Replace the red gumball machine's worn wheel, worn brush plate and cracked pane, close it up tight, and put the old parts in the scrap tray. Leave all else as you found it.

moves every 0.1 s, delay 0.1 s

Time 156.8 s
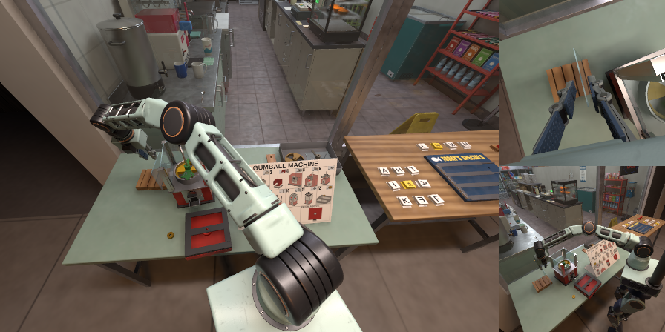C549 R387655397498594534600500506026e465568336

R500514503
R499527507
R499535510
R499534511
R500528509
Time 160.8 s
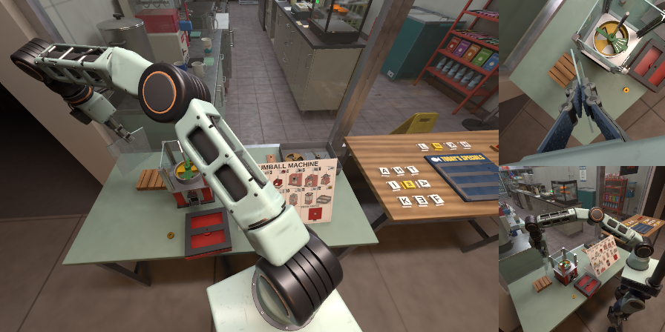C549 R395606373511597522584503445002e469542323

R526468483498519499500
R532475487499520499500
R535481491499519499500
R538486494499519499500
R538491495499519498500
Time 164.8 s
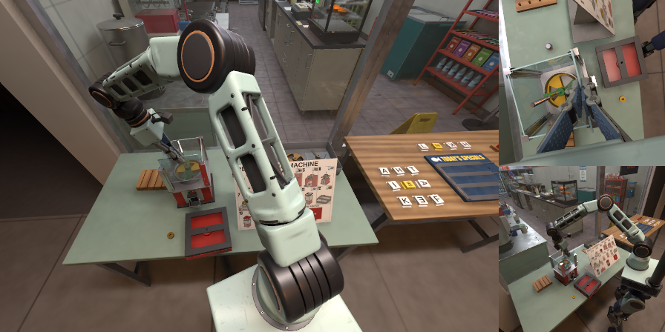C549 R435631366533594506521499402002e486534328

R500521499e497507505
R500513499e498505503
R500506500
hold
hold
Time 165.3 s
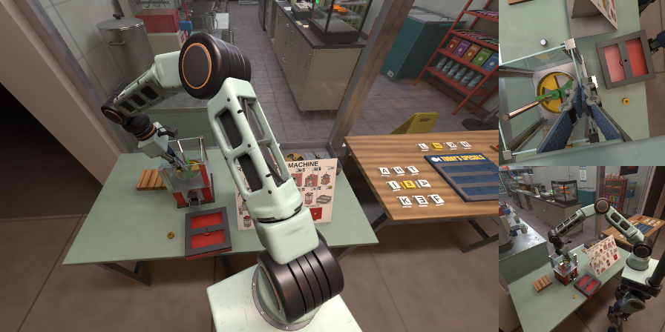C549 R435640366533594506521499402002e485537330

hold
R500500500500500500520
hold
hold
hold
hold
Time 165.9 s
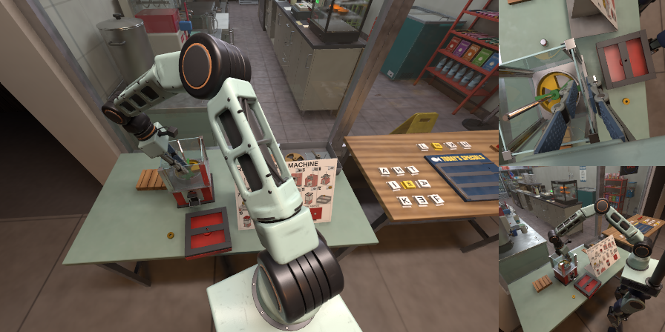C549 R435640366533594506521499402026e485537330

hold
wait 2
R501486499
R501473498
R502468494500500501500
R505472488500500501518
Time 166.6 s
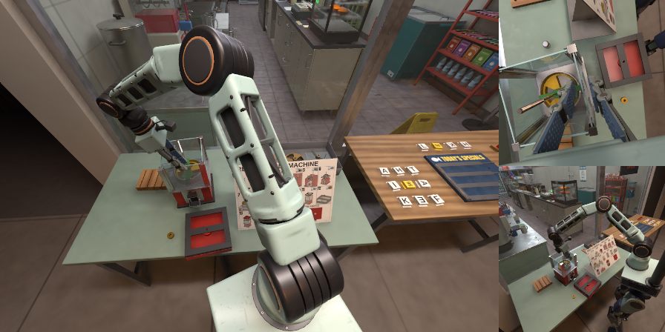C549 R436631365533594506521499402026e488532327

R510481477499500503500
R513493467499500505500
R515510463499501506500
R514525464498501506500e519486489
R511536469498500506500e513494498
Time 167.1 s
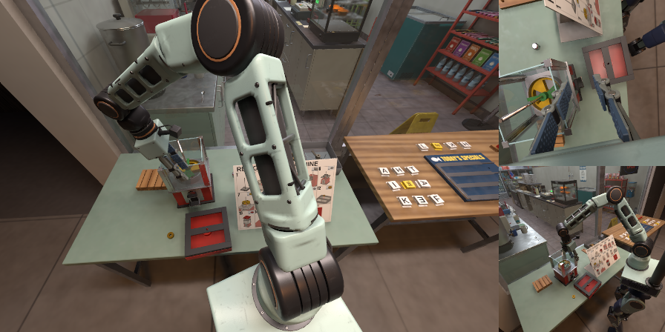C549 R442631349524597505521500402044e498520318

R508542474498500507500
R506545477498500507500
R506547479498500507500
R504547480498500507500
R503546481498500507500
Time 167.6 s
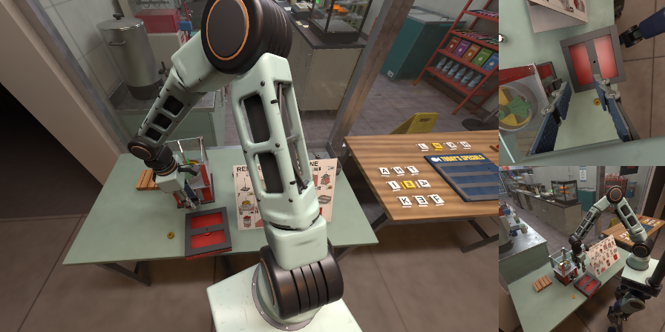C549 R446653337513599503521500402044e499522320

R503547481498500507500
R502545483499500507500
R501537486500500506500
R500528490500500504500
R500516495
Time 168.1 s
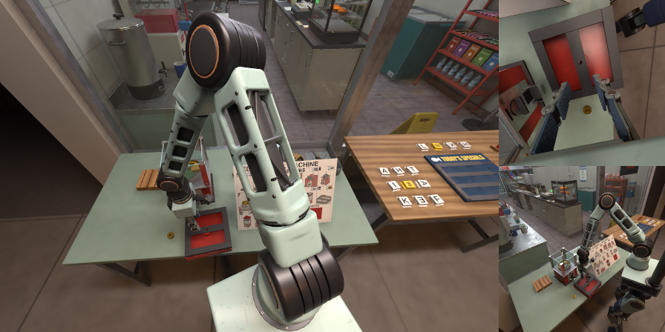C549 R447677328501600500521500402044e489531326

R500505499500500501500
hold
hold
R500511501e497508506
R501521501e489515509
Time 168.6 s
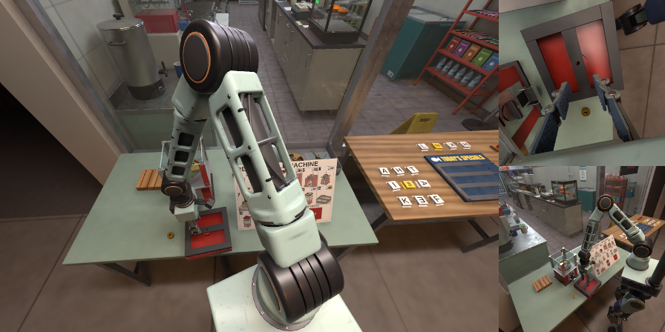C549 R447680328500600500521500402044e487532327

R501527500e481518506
R500526500e478517503
R500522500e482515501
R500515501e487510500
R500508500e493505499
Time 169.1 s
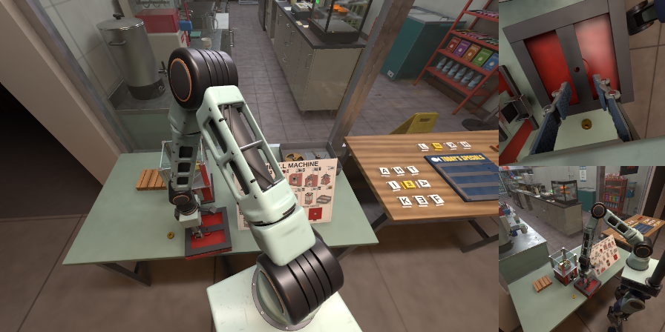C549 R447693328500600500520500402044e478541329

Re497501499
hold
R500499500500500500460
R500500500500500500460
R500500500500500500460
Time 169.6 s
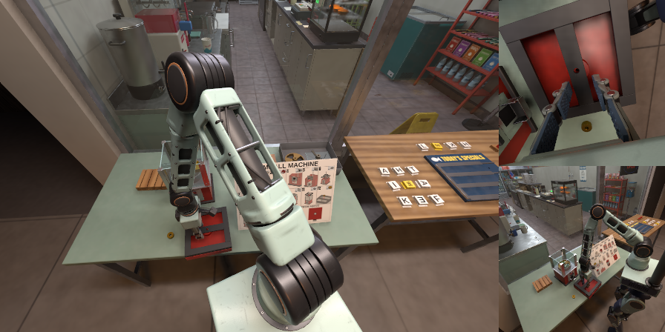C549 R447693328500600500521500402037e478541329

R500500500500500500468
hold
hold
hold
hold
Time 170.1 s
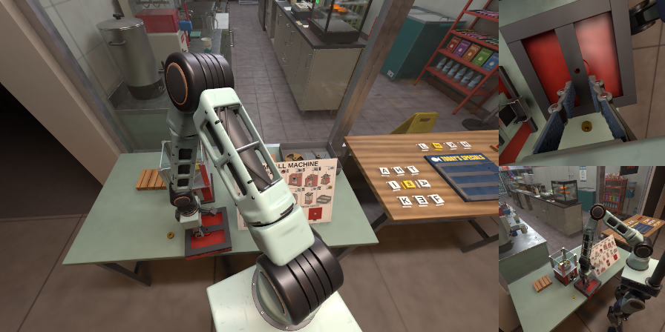C549 R447693328500600500521500402027e478541329

R500488500
R500477501
R501470500
R500471499
R499482500
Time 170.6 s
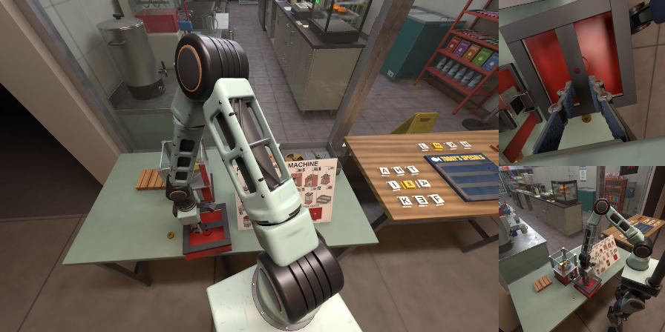C549 R447682328500600501520501402027e486533327

R500494500
hold
hold
R499483500
R497465500
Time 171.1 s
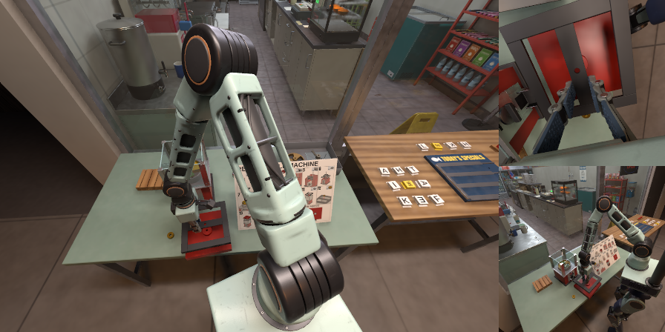C549 R447678327500600500521500402027e490531326

R495451501
R494446502
R493443505
R493443507
R492444511
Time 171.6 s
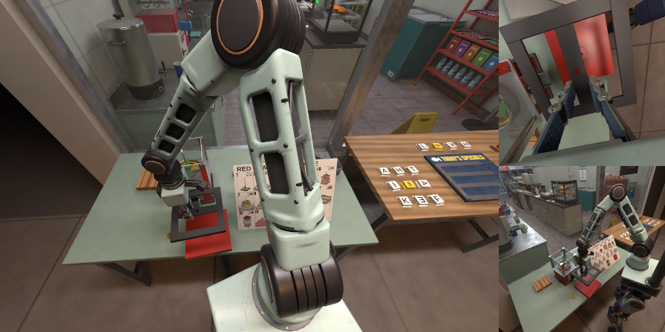C549 R444649329500600501521501402027e505517315

R491448514
R489450518e513492490
R488450523
R487453529
R486457534
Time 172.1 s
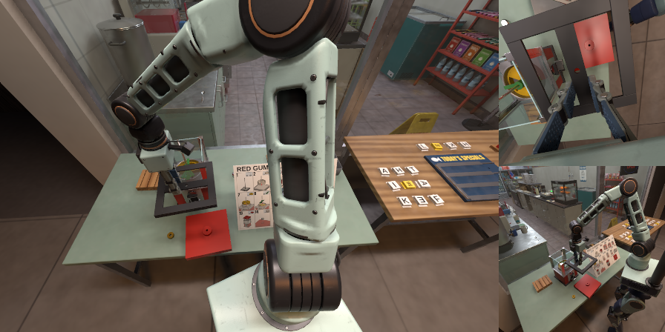C549 R438622340500600500521500402027e511513310

R485466540
R484472545
R482475549
R482480549
R483488548
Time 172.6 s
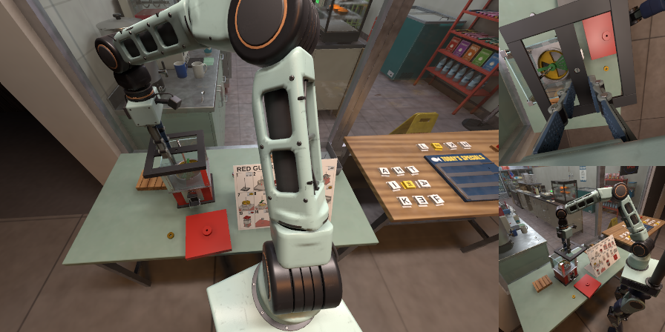C549 R430607362500600499521499402027e507519319

R484497546
R486509539
R489518530e485526520
R494522518
R498520507
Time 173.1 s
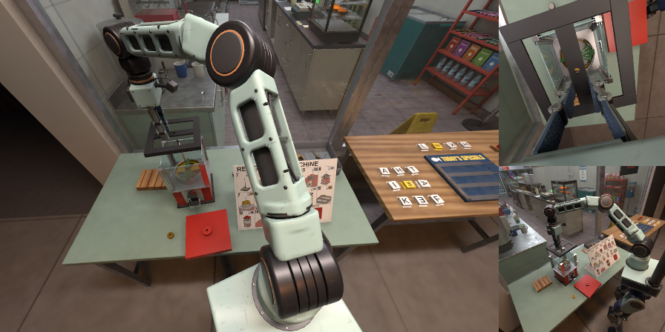C549 R423612383500600499520499402027e496536333

R500512501
hold
hold
hold
R500503500
R500507500
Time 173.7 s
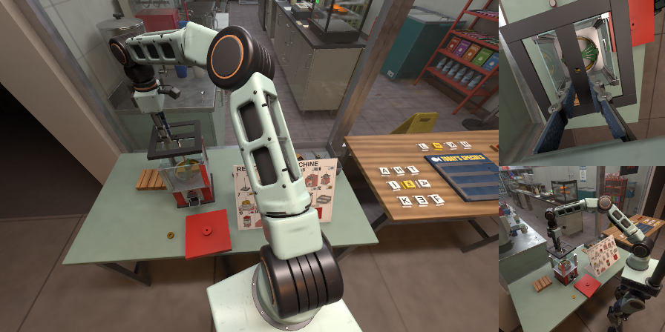C549 R423615383500600500521500402027e496536334

R500509500
R500508501
R501507501
R501508500
R501505500
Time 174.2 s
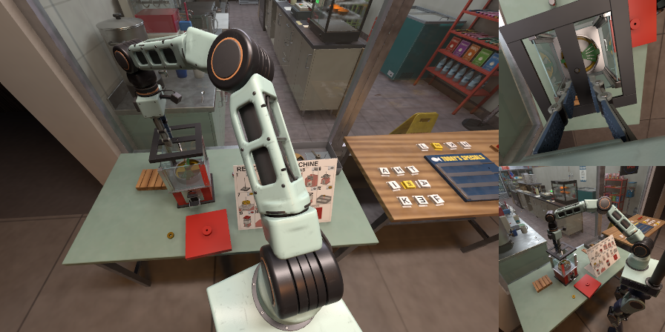C549 R423620384500600500521500402027e496537335

R500501500
hold
hold
R500512500
R500524500
R500526500
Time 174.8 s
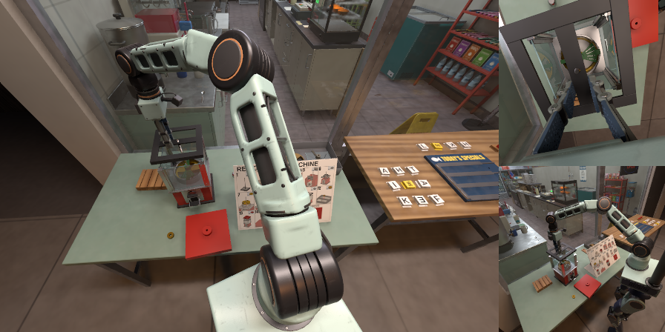C549 R423624384500600500521500402027e495539336

R500520500
R500514499
R500510500
R501505500
R501502500
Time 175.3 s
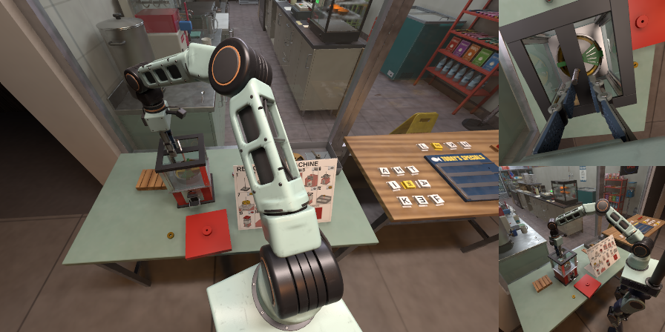C549 R423633384500600500520500402027e495541338

hold
hold
R500500500500500500517
hold
hold
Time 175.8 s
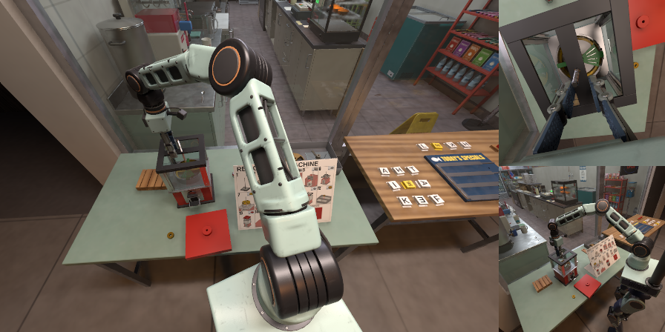C549 R423633384500600500520500402039e495541338

hold
hold
hold
R499484500
R499467501
R499456501
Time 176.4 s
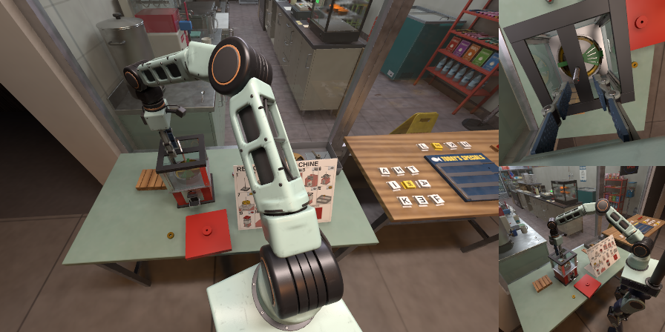C549 R423627384500600500520500402044e495539336

R500456499e502490493
R500464489500497500500
R499474477500494500500
R498489463500490499500
R499502454499489499500
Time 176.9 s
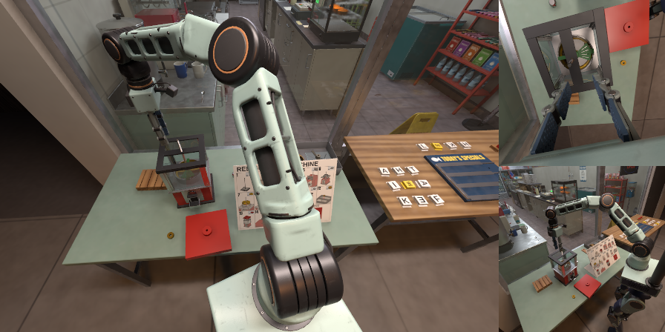C549 R423610375500600501529501404044e498531330

R500514450499488500500
R501521452500489500500
R500529453499488500500e506492493
R498535457499488500500e501499499
R496542465499488500500
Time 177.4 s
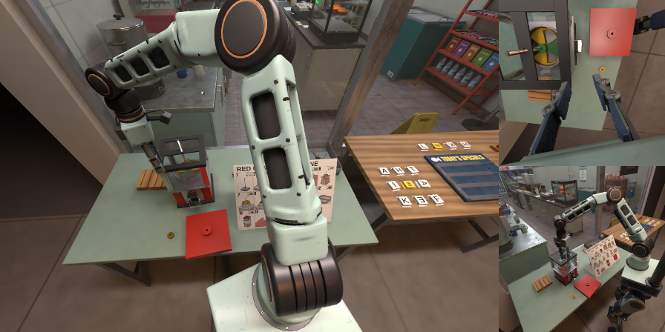C549 R423623349500600501549501413044e502524324

R493545471499487500500
R492548476499487500500
R494549480500488500500
R494553481500487500500
R493553482500487501500e479526515
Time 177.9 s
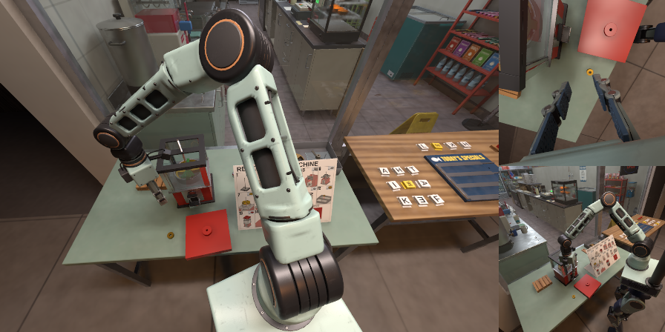C549 R420647337501600500567500425044e495530328

R492552485500487501500
R492550487500488501500
R491550487500488500500
R491549487500488500500
R493541490500490501500
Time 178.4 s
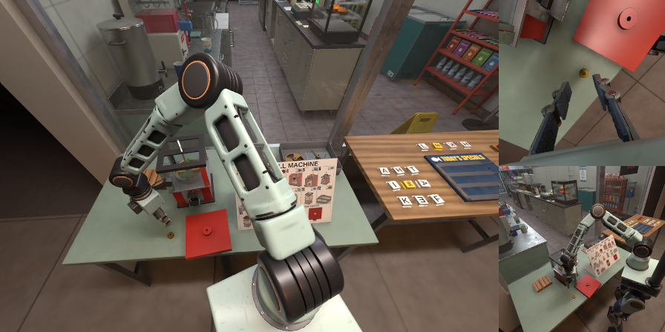C549 R415678328501600499584499446044e479549335

R496530493500493501500
R498516496501496501500
hold
hold
hold
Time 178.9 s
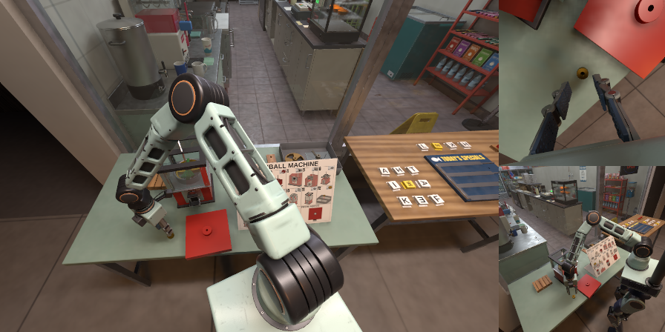C549 R413686326500600500588500452044e474554336

R500500501
hold
R501506500
R502517500e497513505
R502525501e494519506
R501529501e491520504
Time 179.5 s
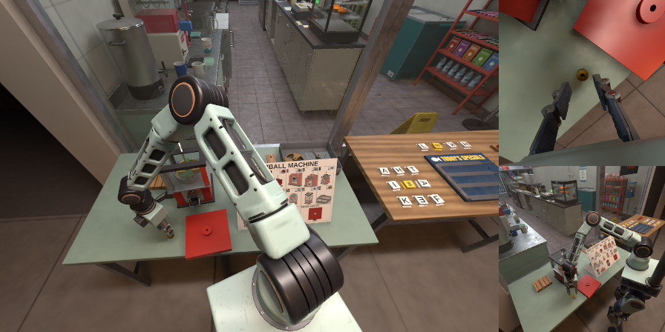C549 R414691326500600500587500452044e473559337

R500526500e490517501
R500520500500500500500
R500512499
R500505500
hold
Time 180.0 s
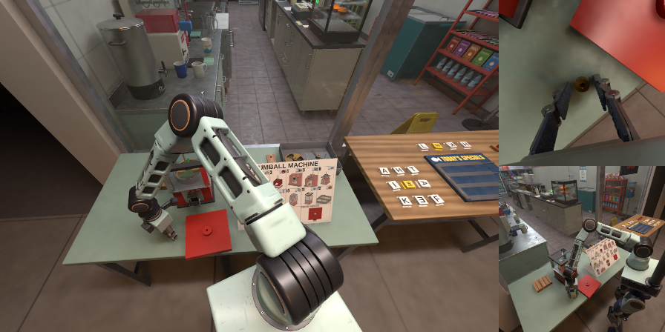C549 R414702326500600500587500452044e469565338

hold
R500499500500500500460
R500500500500500500460
R500500500500500500460
R500500500500500500466
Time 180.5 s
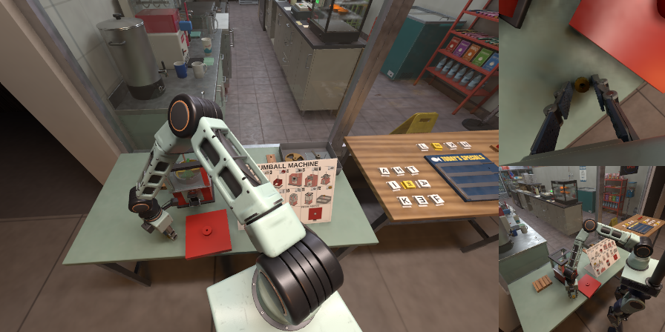C549 R414702326500600500587500451028e469565338

hold
hold
hold
hold
hold
